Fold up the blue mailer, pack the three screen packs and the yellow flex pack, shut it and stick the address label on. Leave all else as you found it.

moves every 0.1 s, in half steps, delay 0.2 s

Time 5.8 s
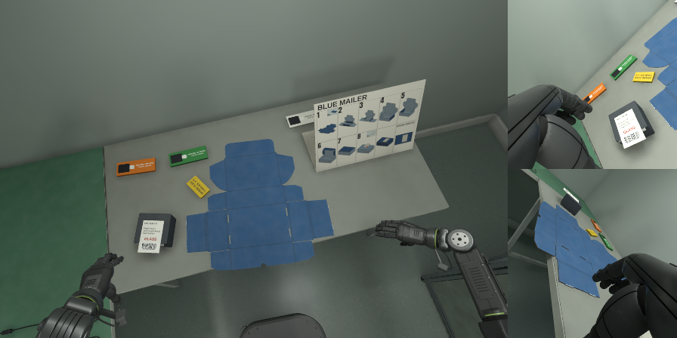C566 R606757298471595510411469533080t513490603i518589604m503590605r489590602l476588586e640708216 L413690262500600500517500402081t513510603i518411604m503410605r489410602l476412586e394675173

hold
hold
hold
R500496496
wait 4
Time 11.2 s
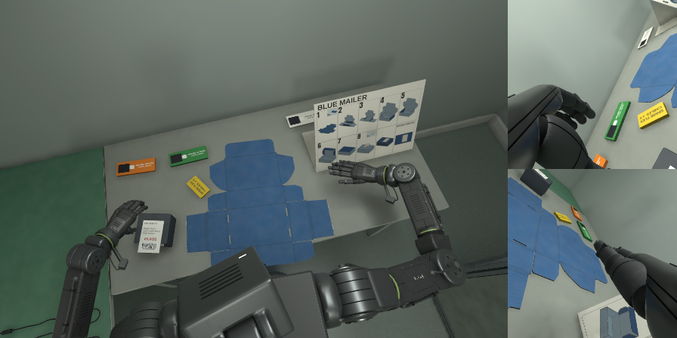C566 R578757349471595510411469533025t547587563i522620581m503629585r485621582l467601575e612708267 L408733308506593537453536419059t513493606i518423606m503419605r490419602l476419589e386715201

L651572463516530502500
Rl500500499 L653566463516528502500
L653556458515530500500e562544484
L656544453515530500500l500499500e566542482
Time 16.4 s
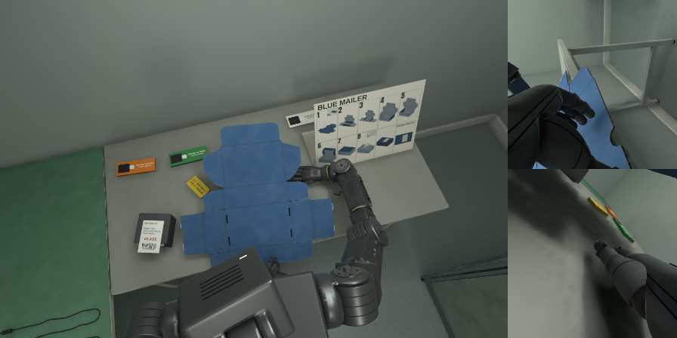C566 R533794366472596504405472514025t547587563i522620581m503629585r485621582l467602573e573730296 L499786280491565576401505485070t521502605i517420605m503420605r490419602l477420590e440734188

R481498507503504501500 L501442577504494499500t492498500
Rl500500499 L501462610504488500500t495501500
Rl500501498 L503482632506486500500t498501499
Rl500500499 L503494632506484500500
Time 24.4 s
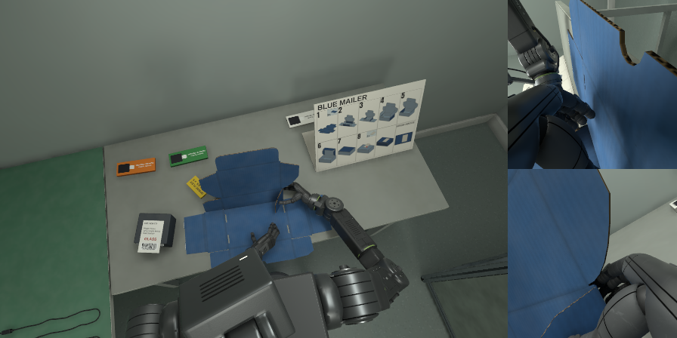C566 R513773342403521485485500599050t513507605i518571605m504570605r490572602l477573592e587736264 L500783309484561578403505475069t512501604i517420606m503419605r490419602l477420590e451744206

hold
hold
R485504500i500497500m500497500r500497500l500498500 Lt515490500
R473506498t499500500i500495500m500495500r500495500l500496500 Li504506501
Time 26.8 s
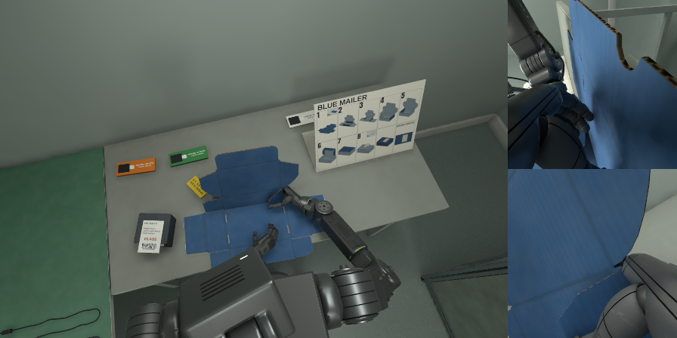C566 R507775341403520485485500599049t513503605i518573605m504557606r490557602l477564592e583738264 L500784309484561578403506475052t508492604i515423605m503433605r490432602l477431592e451744206

Rt500490499i500511499m500517499r500515501
Rt500494499i500507499m500513499r500513500 Lt504496500
R512500504m500508500r500508499 Lt504493500i503504501m500502500
R540500510t500507501i500498501 Lt505480498i502511501m500506499
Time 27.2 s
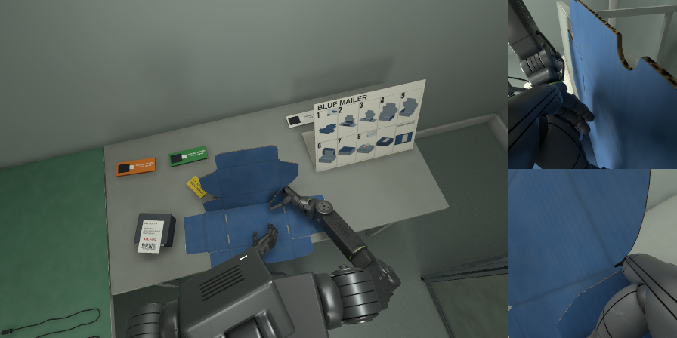C566 R507775341403520485485500599076t513491604i518586604m504575605r490574603l476579590e583738264 L500784309484561578403507475051t508492604i515423605m503434605r490434602l477432592e451744206

R569500516t500505501m500499500r500501500l500499500 Lt506468492i502519499m500509497
R590498520501500497500t499513503i500492502m500496500r500497500l500497501e535476506 Lt507467490i502523498m500508498
R603494521500500496500m500498500r500501500l500501500 Lt505481494m500503499
R610490523501500493500t500509501i500495501m500499500r500501500 Lt500523505i504506500m500492502
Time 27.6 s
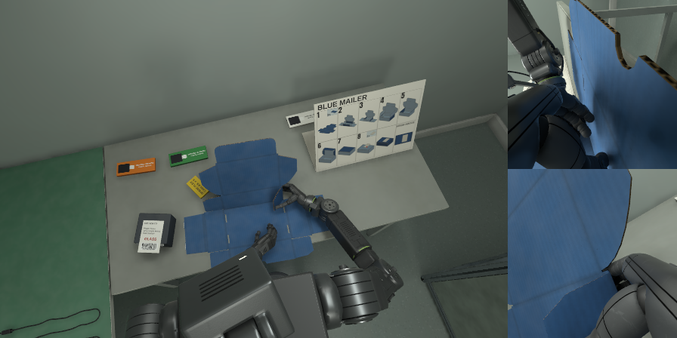C566 R518775343403521485485500599067t513499605i518582606m504576605r490577602l477578591e586737264 L500784309485561578403507475011t514460597i514431605m503443603r490434602l477432592e450744207

R595490518t500506500i500497500 Lt498529508i504504500e495502504
R561492512t500493498i500502499m500503500 Li505505500e470510516
Rt500495499i500500499 Lt501518503e445516530
Rt500503500i500499500m500499500 Lt503513501i505507500e428518542
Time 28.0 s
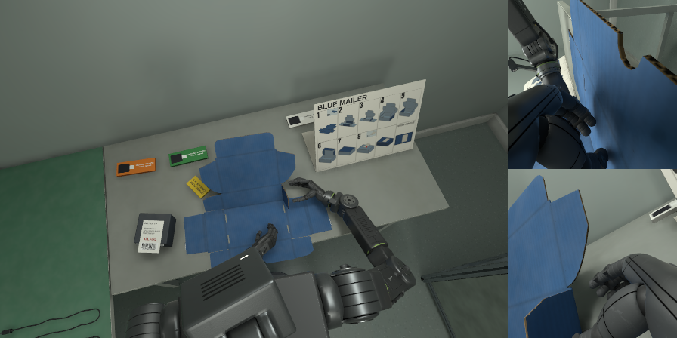C566 R532773346404524485485500599059t513505606i517578606m504576605r490579602l476580590e592732265 L500784309484561578403507475035t510480603i515431605m503435605r490434602l477432592e449744207

Rt501519500i500492501m500495500 Lt504510501e420518553
Rt500500499i500500499m500499500 Lt505507500i505508500e416514564
Rt500505500i500496500m500499500 Li504509500e413510574
Rt499489499i500504499m500504500 Lt506503500e412506587
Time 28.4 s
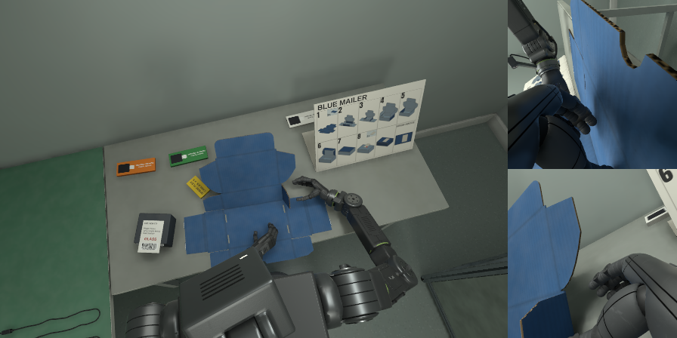C566 R533773346404524485485500599050t513512605i518574606m504574605r490579602l476580590e593732265 L500784310484561578403507475046t510491604i516431605m503434605r490434602l477432592e437747215

R503498486514496497500 L489498500497498503500t506501500i504509500e421500583
R513494458542488492500 L482470509497494503500t506499501i504509500e441498567
R525488432569480485500 L473448502494488490500t506498501i504510500
R530484415586474483500 L465446473488486464500t501496500i502504500
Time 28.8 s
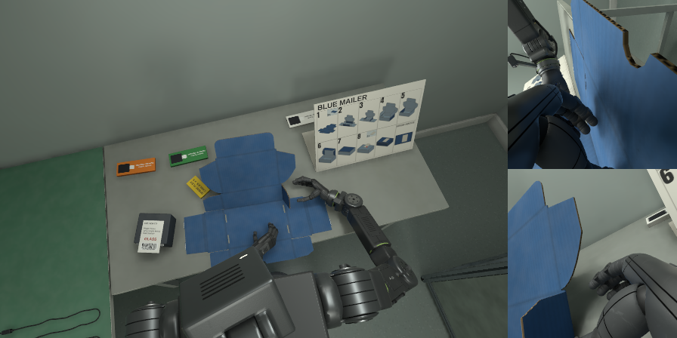C566 R534773344405527485482493598063t512502605i518578605m504578605r490579602l476580590e593732263 L499782310483561577404506474045t514492604i519436605m503434605r490434602l477432592e425748227

R525482412591472481500e501502444 L461456440480484439500t498496500i499496500
R509486421592468476500e500502457 L459468419476482423500t496497499i498494500
R491492435590466473500e500500472 L456474412475480417500t497498500
R473496448589464469500 L455478410475480415500i498497500
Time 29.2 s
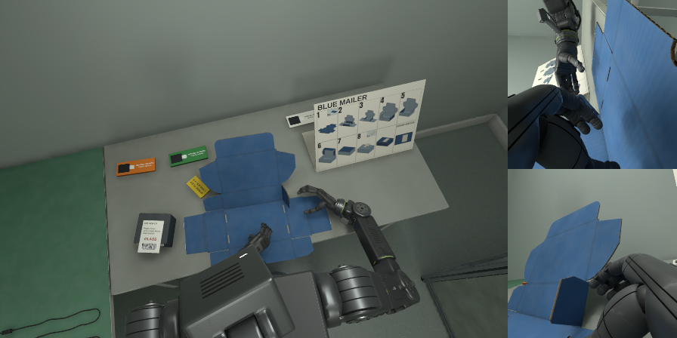C566 R538771331411544489466451580064t512501605i518578605m504578605r490579602l476580590e593733253 L494775303495572570411528464040t514488605i519437605m503434605r490434602l477432592e417744219

R462498455587464465500 L455480408475480415500
R458498459587464463500 L455482408474480413500
R458500459587464463500 L461498408485482413500
R458500459587464463500e507494484 L474528407503480415500
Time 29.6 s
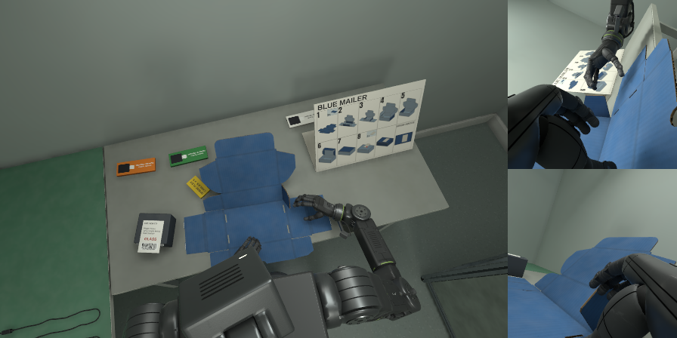C566 R534772324423564499442430540064t512501605i518578605m504578605r490579602l476580590e593733250 L488772289524577559437558449040t513487605i517435605m503434605r490434602l477432592e414735198

R442504463572466454500 L488564416520474425500
R415512471544476437500 L500592435528464441500
R391518486516488422500 L505592474527464459500
R382522500499498416500e498498591 L503564533517472478500
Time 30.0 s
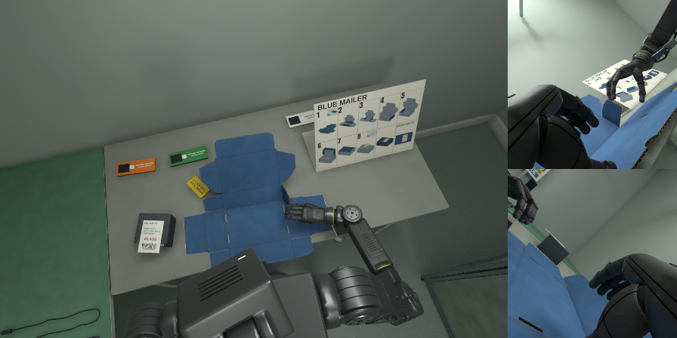C566 R525773318441579515420440499064t512501605i518578605m504578605r490579602l476580590e594732249 L486779276546558567474581448040t513487605i517434605m503434605r490434602l477432592e430729184

R386520517491504419500e454526607 L497532564507486491500
R401522538486508426500 L496512555
R425526543484510439500 L497504529
R456540530491508461500
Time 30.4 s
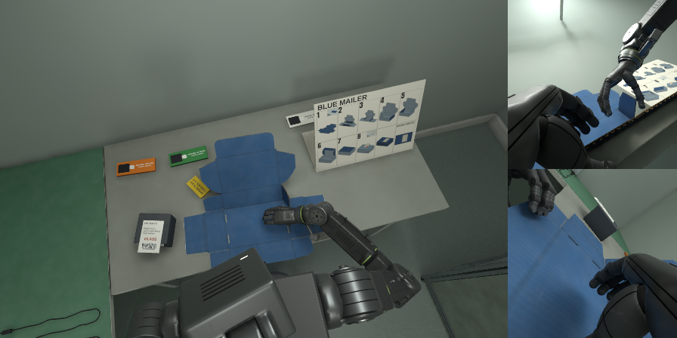C566 R506779320486599510401486499064t512501605i518578605m504578605r490579602l476580590e590734265 L486787283543548576488587452040t513487605i517434605m503434605r490434602l477432592e441736190

R479542513
R494530502
R499518498499500498500 L501490497
Rt501501500 L500470500
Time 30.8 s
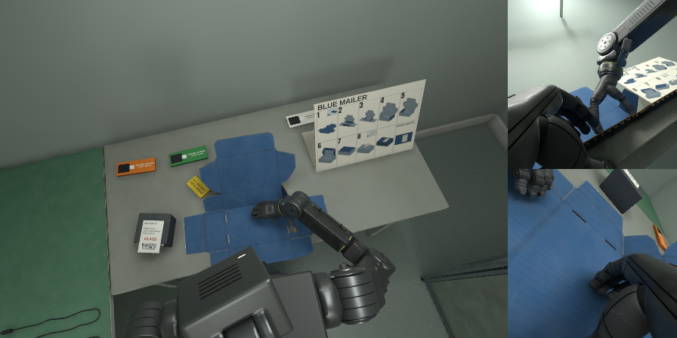C566 R503783323499600508400499502066t512499604i517578605m503578605r490579602l476580590e581738272 L486787284543548576488587452040t513487605i517434605m503434605r490434602l477432592e441736191

L497450510491498499500
Rt502502500 L495436530471494499500
Rt502503501i501500500 L496432549454490497500
L494434561440488496500
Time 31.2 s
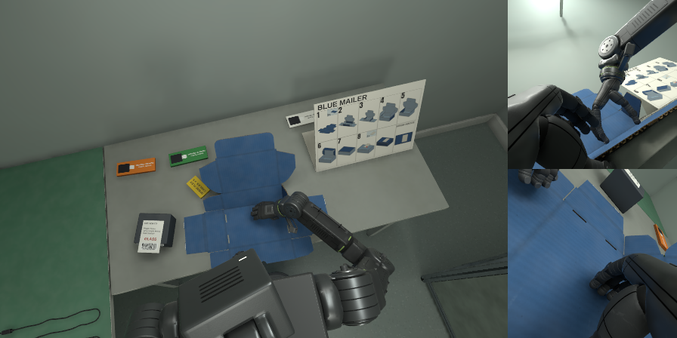C566 R503783323499600507400499502066t511499604i517578605m503578605r490579602l476580590e581738272 L486781285542552574489584447042t513489605i517434605m503434605r490434602l477432592e440733187

Rt503503501 L494446567436484491500t499495500
L493460569435482487500t499492500
Ri502500501 L493474574434480486500t498491499
Rt504504501 L491486579436480485500t498490499e522550571
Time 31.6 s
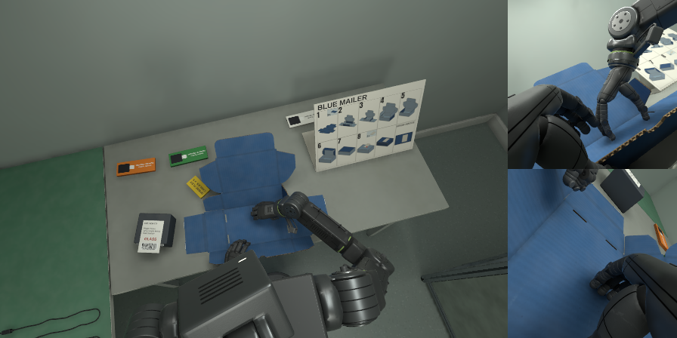C566 R503783323499600508400499502066t511499604i517578605m503578605r490579602l476580590e581738273 L485772294539573555497561421046t513493605i517434605m503434605r490434602l477432592e439733187

L488498584441480487500t499489499e514558594
Rt504504501 L486514588449480490500t499486499e501558610
R502518499i502500500 L486522579463484493500t500486499e493548600
Rt504504501 L489518554478490498500t501486499e495530569
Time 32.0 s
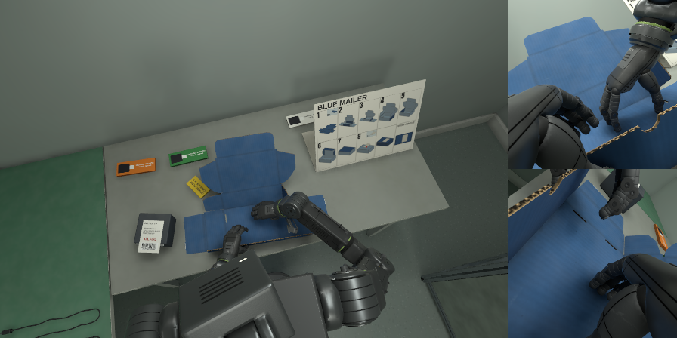C566 R503783323499600508400499502066t512500605i517578606m504578605r490579602l476580590e581738273 L484772305541585532510530405045t512492604i517434605m503434605r490434602l477432592e441741200

L496510521488494498500t501487499e490512530
Rt504505501 L501504487494498496500t501487499e476498499
L504504462495500493500t501488499e461490479
Rt504505500 L505510448e462484465
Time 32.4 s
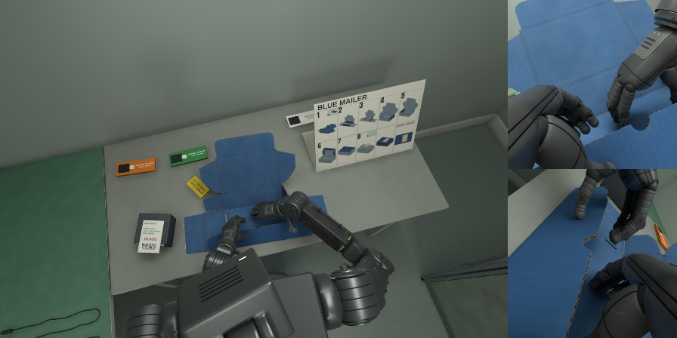C566 R503783323499600507400499502066t512500605i518578605m504579605r490579602l476580590e581738273 L483774310542588524515520403039t512485604i517434605m503434605r490434602l477432592e439744207

L505512453t500496500
L503510469t499500501
Rm499499500 L501508487499500498500t499502501
Rt504506501 Lt499503501
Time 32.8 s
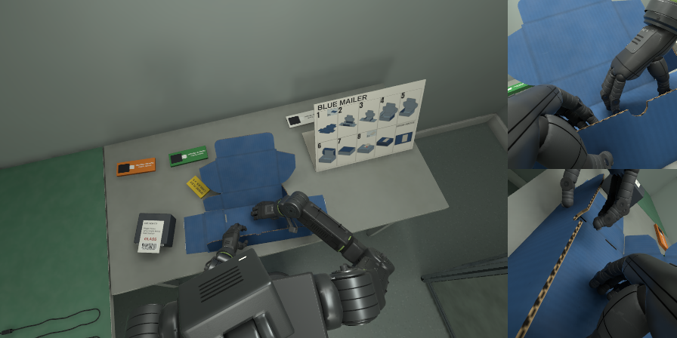C566 R503783323499600507400499502066t512500604i518579605m504579605r490579602l476580590e581738273 L483775302544587523515518403032t514479604i517434605m503434605r490434602l477432592e434742202

Lt499503500
Lt499503500
Rm500499500 Lt499502500
Rt505506501
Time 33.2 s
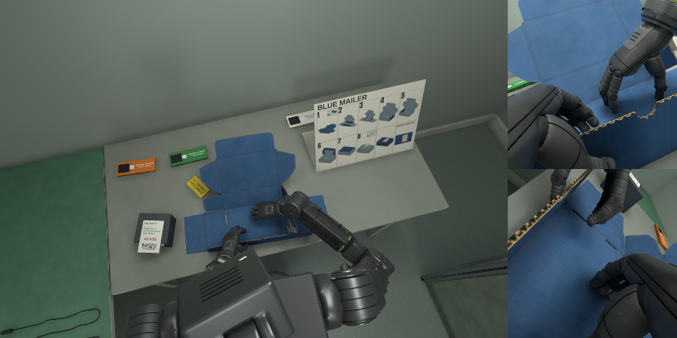C566 R503783323499600507400499502066t512500604i518579605m503578605r490579602l476580590e581738273 L483775301544587523516518403038t513485605i517434605m503434605r490434602l477432592e434742201

Ri501499500 Lt499500499
Rm501499500 Lt500499499i500505500m500505500r500505500l500503500
Lt500499500
Rt505507501 Lt500499500i500505500r500505500l500503500
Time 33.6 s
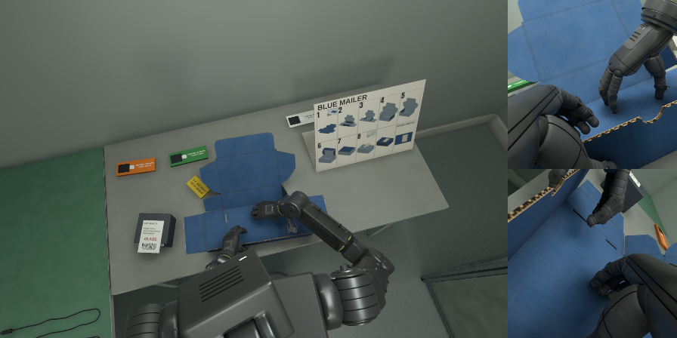C566 R503783323500600507400499502066t512500604i518579605m503578605r490579602l476580590e581738273 L483775301544587523516518403041t512488604i517435605m503435605r490434602l477432592e434742201

Ri501498501 Lt500499500i500505500m500505500r500505500l500503500
Lt500499500i500505500m500505500r500505500l500503500
Li500505500r500505500l500503500
Li500506500m500505500r500505500l500503500
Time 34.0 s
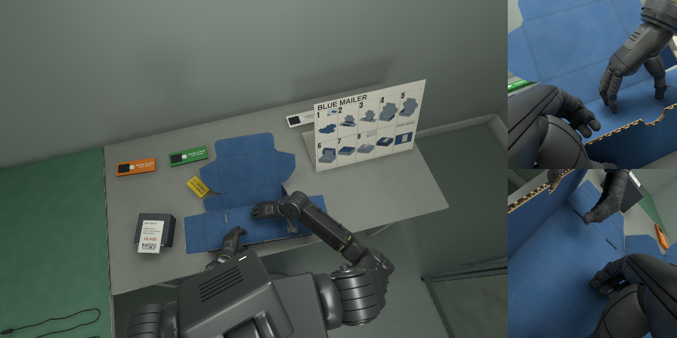C566 R503783323499600507400499502065t512500604i518579605m504578605r490579602l476580590e581738273 L483775301544587523516518403035t513489605i517442605m503442605r490441602l477437592e434742201

Ri501498500m500501500 Li500505500m500505500r500505500l500503500
Rt505507501 Li500506500r500505500l500504500
Li500506500m500505500r500505500l500504500
Li500506500m500505500r500505500l500504500
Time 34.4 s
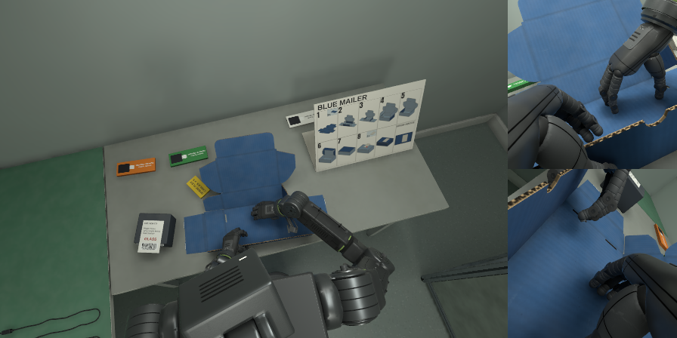C566 R503783323500600507400499502065t512500604i518579605m504578605r490579602l476580590e581738273 L483775301544587523515518403029t513490605i517448606m503447605r490447602l477440592e434742201

Ri501497500 Li500506500m500505500r500505500l500505500
Rm499501500 Li500506500m500505500r500505500l500505500
Rt505508501i501497501 Lm500505500r500505500l500506500
Lm500505500r500505500l500506500
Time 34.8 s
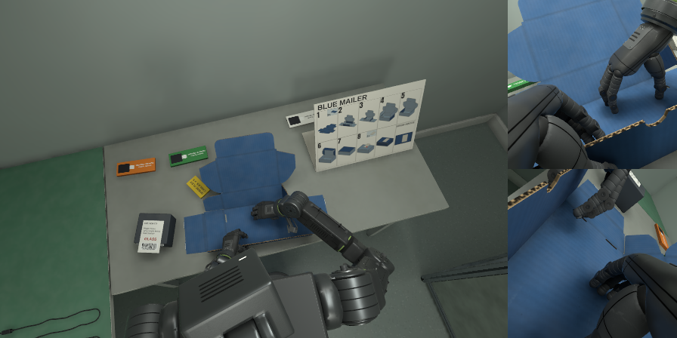C566 R503783323500600507400500502066t512500605i518579605m504578605r490579602l476580590e581738273 L483775301544587523516518403023t513490605i517456606m503454605r490454602l477447592e434742201

L501500502t500492500i500503499m500500499r500506500l500508500
Lt501481497i500507497m500501498l500510500
Rt505508500 Lt502470493i499513494m501503497
Ri501496500 Lt503464488i499515492m501507497
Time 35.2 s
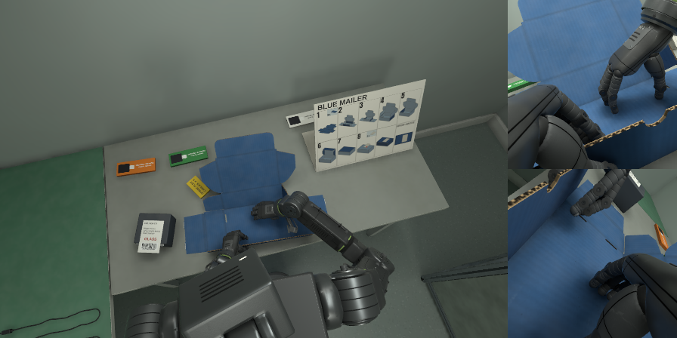C566 R503783323499600507400499502066t512500605i518579605m503579605r490579602l476580590e581738273 L484775301544587523515518403012t513483604i517462604m503456604r490460603l476456593e434742201

Rm501500500
Lt503472488i498515491m500507498r500501500l500501499
Rt505509501i500496501 Lm500506499
Lt503472488i498517490m500505499
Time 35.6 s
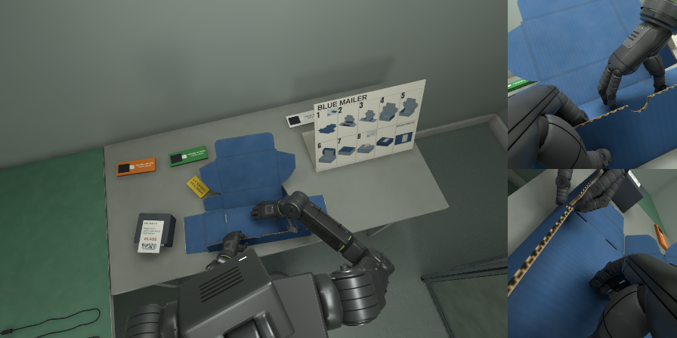C566 R503783323499600507400499502066t512500604i518579605m503579605r490579602l476580590e581738273 L484776301544587523515517403000t513475603i517464603m504463601r490461602l477460592e434742201

Lt503471488m500505499
Ri501495501 Lt503471487
Lm500504498
hold
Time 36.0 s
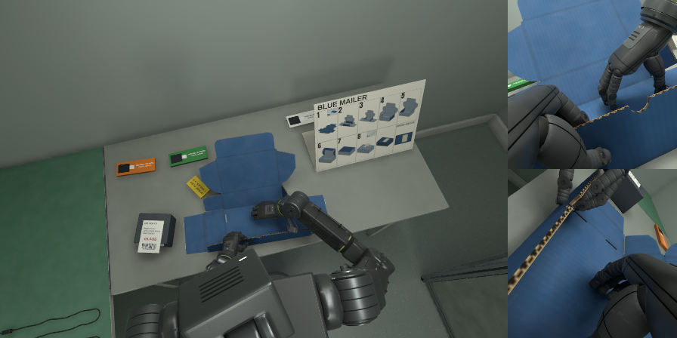C566 R503783323499600507400499502066t512500604i517579605m504579605r490579602l476580590e581738273 L484776301544587522515517403000t513475603i517464603m505465603r490461602l477460591e434742201

hold
L497504503488500498500
R501514497t506510501 L496508501480500497500
R501492493 L496508501480502497500
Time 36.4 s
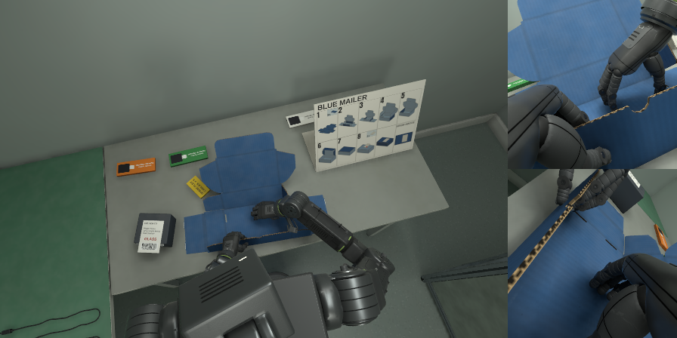C566 R503783323499600507400499502066t512500604i518579605m504579605r490579602l476580590e581738273 L484776301544587521516516403000t513475603i517464603m504465603r490461602l477460591e434742202

R507468486500500504500 Lm500505496
R536456481500506522500t505508501i500495500 L498506501
R570454481502510542500t498497500i499501499
R598466480503514557500t496493499i499504499e604440411
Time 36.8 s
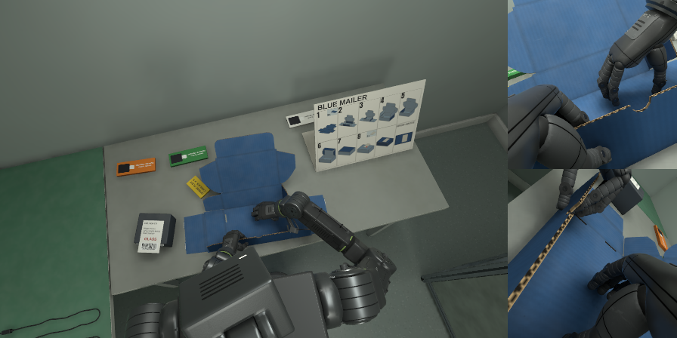C566 R504780322496600507400496503054t518509605i518574606m504579605r490579602l476580590e584737271 L483776301546588513515507401000t514474603i517464603m504464603r490461602l477460591e433743204

R605472484505518561500t495492499 Lt502473488i497518489m500506496
R579480492504516543500
R545490499503510525500
hold
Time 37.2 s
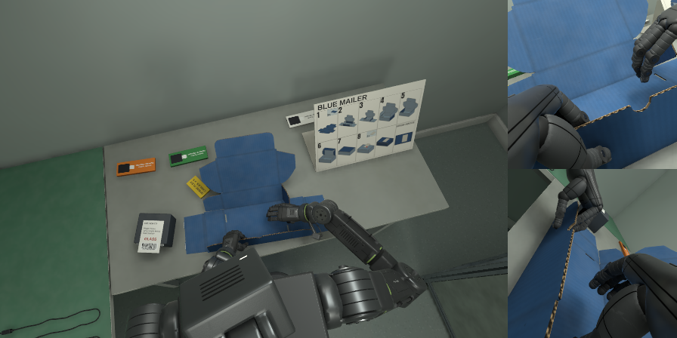C566 R518774318467594510406466510063t513502604i517578605m504578605r490579602l476580590e599728257 L484776301545588513515507401000t514474603i517464603m504464602r490461602l477460591e433743204

hold
R500500500
hold
R522500496500508504500t500506500i500493500m500494500r500495500l500497501
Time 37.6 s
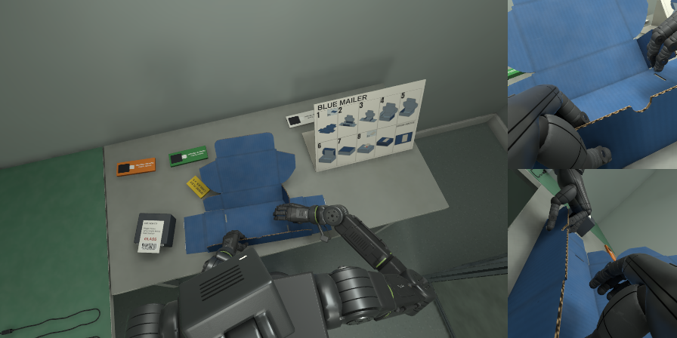C566 R521774319464592512408462511064t513501604i517578605m504578605r490579602l476580590e600727255 L483776301546588513515507401000t514474603i517464603m504465602r490461602l477460591e433743204

R562502488499522513500t500512500i500488500m500489500r500489500l500491502
R600504480500536526500t500513500i500487500m500488500r500488500l500490502 L497506499500498500500t501473488m501507496
R623506473503546533500t500512500i500488500m500488500r500488500l500488501
R629506466507552538500t500510500i500488500m500488500r500488500l500488500
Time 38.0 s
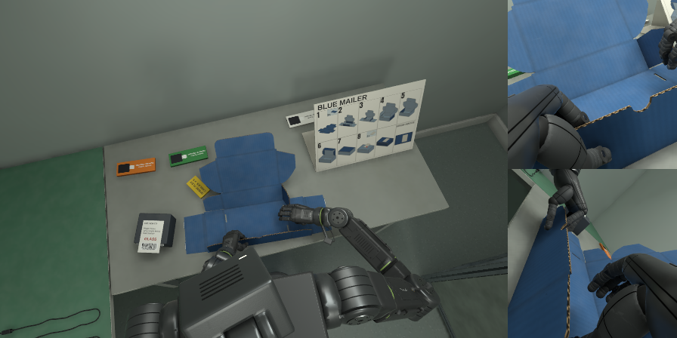C566 R528774317459590515412456520045t513511604i517567605m504569605r490569602l477572592e602724248 L483776301546588513515507401000t514474603i517464603m504465602r490461602l477460591e433743204

R624508459510556537500t500509500i500488500m500488500r500488500l500489500
R596508438513562532500t500509500i500488500m500488500r500488500l500489500 L497506499
R550506409512568523500t500510500i500495500m500490500l500489500
R498504404506562510500t500509500i500495500m500495500r500494500l501494500 L497506499
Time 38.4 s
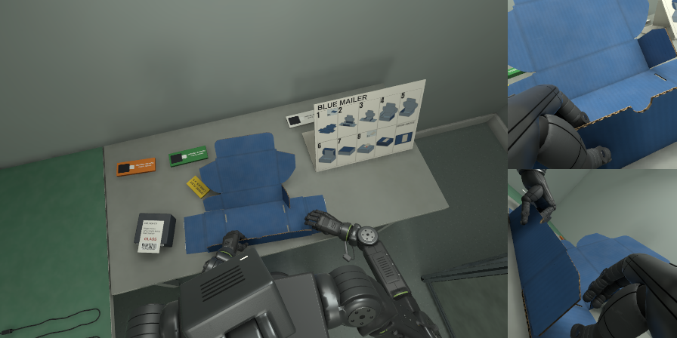C566 R547774311447579533433438541020t513522605i517553605m504555605r490555602l476558592e594725223 L484776300546588513516507401000t514474603i517464603m504465603r490461602l477460591e433743204

R451504427499548498500t500503500m500496500r500496500l501495500e401472382
R430502470493524492500i500499500m500499500e458482448 Lt500473488m501508494
R432502514493500492500t500506498i500496499m500497499e515500511 L498508501
R448500547494476496500t500502500i500499500m500499500
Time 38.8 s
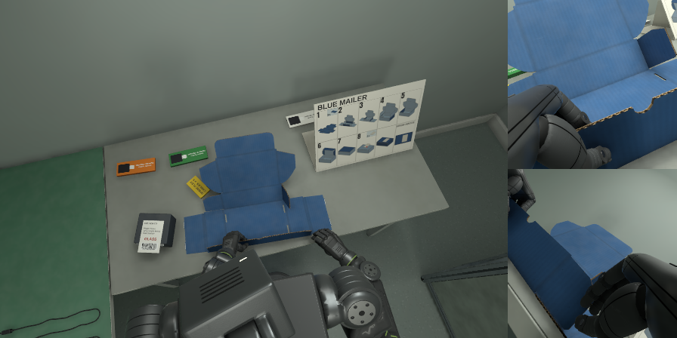C566 R544775299457577548449436557008t513528605i517549605m504549605r490549602l477551592e577722203 L484776300546588514516507401000t514474603i517464603m504465603r490461602l477460591e434743204

R461498565497456497500t500504499i500498500m500499500
R469498568499444498500t501507498i500496499m500498500
R473498561499438498500t500499500i500501500m500501500
R470498549499434498500
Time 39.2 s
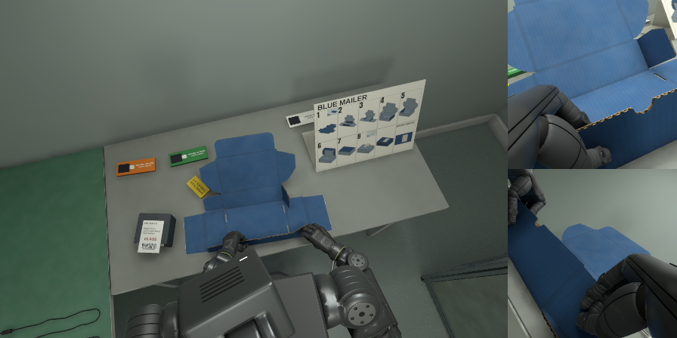C566 R536775307451578538438438548001t513533603i517547605m504546605r490548602l477550592e588725217 L484776300546588514516507401000t513474603i517465603m504465602r490461602l477460591e434743204

R468498539499432496500m499504501
R465498531498432494500m499504501
R463498526499434492500
R454498519497436488500m499504501
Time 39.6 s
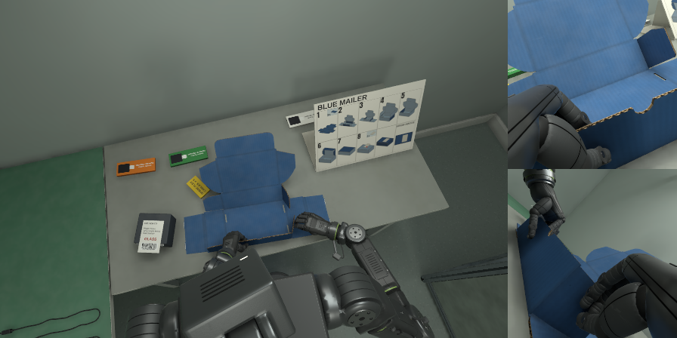C566 R531775313441579517424439521004t513531604i517548605m503547604r490548602l477550592e596729239 L484776300546588514516507401000t513474603i517465603m504465602r490461602l477460591e434743204

R442498512499438481500m500503501
R435496494500442474500m500501501e497498605
R430494470502450467500m501499500
R441494461503464471500m500498500
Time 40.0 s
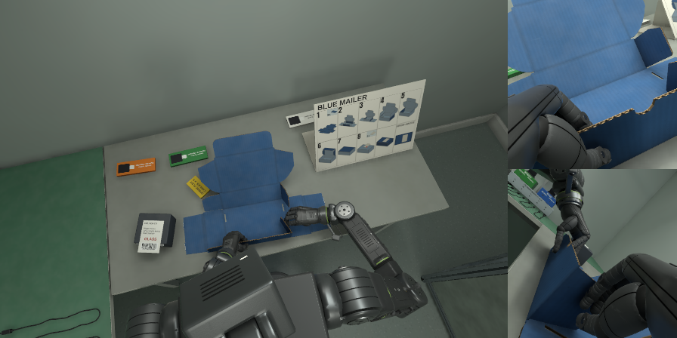C566 R522775315446584496416446493005t513531604i517547605m503550606r490548602l477550592e596731258 L484776300546588513516507401000t513475603i517465603m504465602r490461602l477460591e434743204

R462496470503480481500
R495488493501500497500m500499500 L498506501
R532472522498524512500i501502501
R570460541497538525500
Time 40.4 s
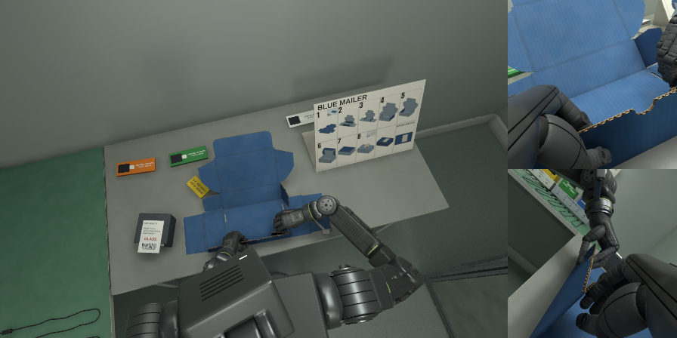C566 R516774310458590490412457479005t513530604i517548605m503549606r490548602l477550592e596729264 L484776300546588513516507401000t513475603i517465603m504465602r490461602l477460591e434743204

R601460548497546531500
R624470545500546532500
R638486538507546527500i499499500
R645498528509546522500 Lt500473489i497516490m501508494
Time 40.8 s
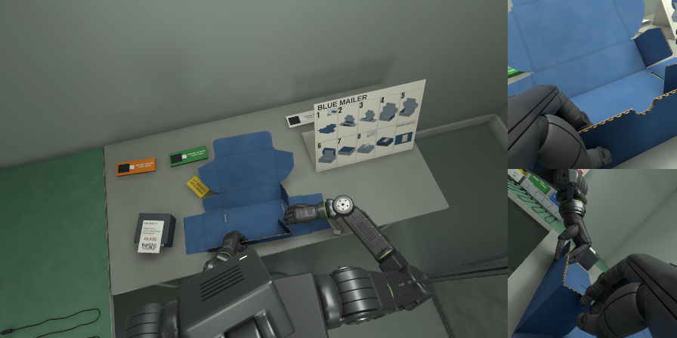C566 R532767318442582502418442502006t513530604i518550606m503548606r490548602l477550592e601726255 L484776300546588513516507401000t513475603i517465603m504465602r490461602l477460591e434743204

R649506522511546517500
R639526520509540512500
R623558517507528508500e485514495
R590568514
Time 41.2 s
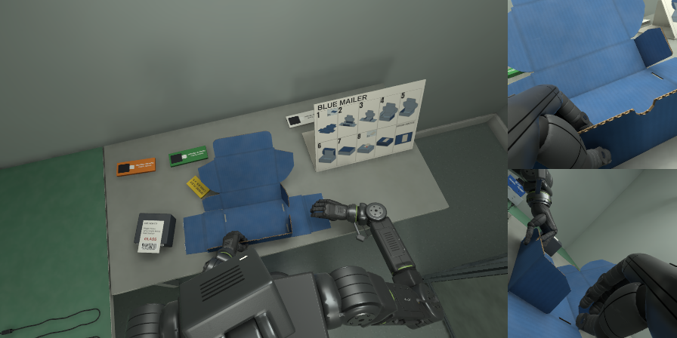C566 R555769322437575520427434517005t513530604i517549606m503548606r490548602l477550592e601725245 L484776300546588513516507401000t513475604i517465603m504465602r490461602l477460591e433743204

R551550510
R521526504
hold
hold
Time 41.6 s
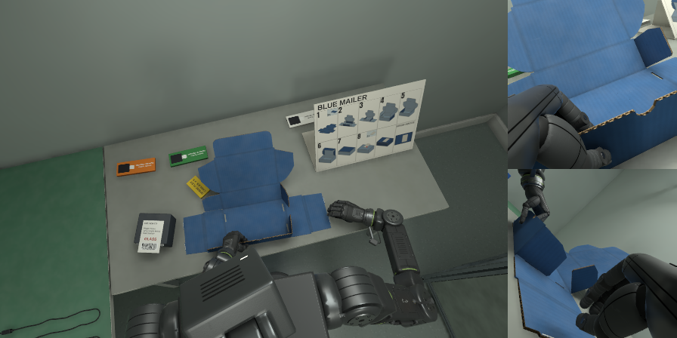C566 R564777324437574524429433519005t513530604i517548606m503548606r490548602l477550592e599727247 L484776300546588513516507401000t513475604i517466603m504465601r490461602l477460591e433743204

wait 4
R499500503
hold
hold
hold
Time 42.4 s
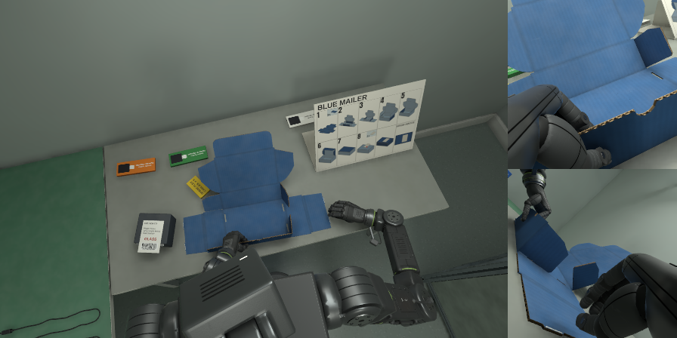C566 R564777324437574524428433519005t513530604i517548606m503548606r490548602l477550592e599727247 L484776300546588513516507401000t513475604i517466603m504465601r490461602l477460591e433743204

R495508504t500497501i500503500m500503500r500504500l500503500 L497494508491500499500
R492518507500498500500t500491501i500508500m500508500r500507500l501506500e500504517 L495480515480500497500
R490524513i500509499m500509499r500508500e500504526 L495468519472500494500e490524562
R490526513t500493500m500506500r500507500l500506500e500502528 L495462519469500493500e491522568
R479518506500498500500m500503500l499505500 L496472512477502496500
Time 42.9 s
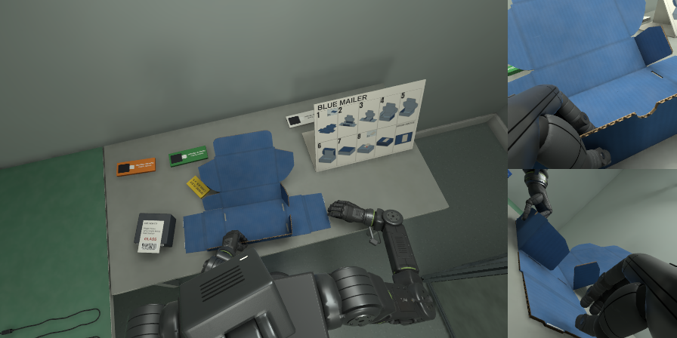C566 R564779325437574524428433518018t513524605i517554606m503555605r490554602l478555592e599728250 L483774302547588506516498401000t512476604i517466602m504465602r490461602l477460591e433745208

R467510498
R456504492
R453498491 Lt503471488i498514491m501510493
R458482497t501496501
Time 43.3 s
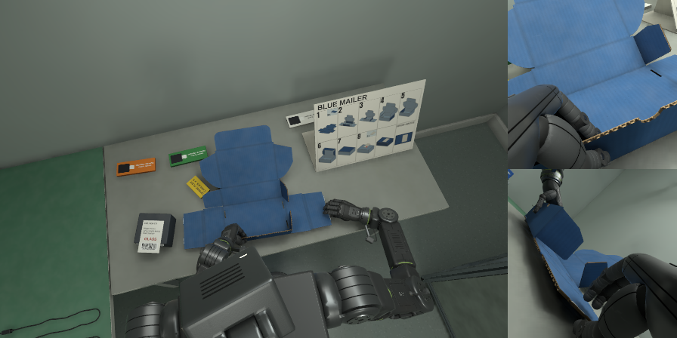C566 R561781326437574523428433518021t512524604i517558605m503558605r490558602l477559592e598728251 L483771303548588497515488402000t511476604i517466602m504465602r490461602l477460591e432747215

R468466511t501495501 L499500498502500499500
R474464543 L500512494511498500500
R477470572 L501524487520498503500
R478478595e485510581 L501536482527500504500
